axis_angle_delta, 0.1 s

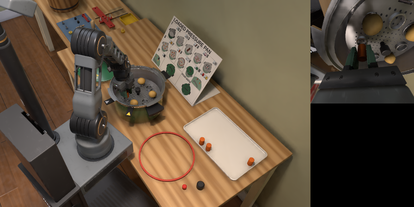R 353 124 144, 1 -12 -99, 99 12 0, 23. Base. Camera -262 -660 1254, 46 44 -77, 69 -73 0

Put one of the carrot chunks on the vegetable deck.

position: 0.0 0.0 -0.5; rotation: -0.93 -0.36 -0.02 0.1; gripper: 1.7
base: 0.0 0.0 0.0
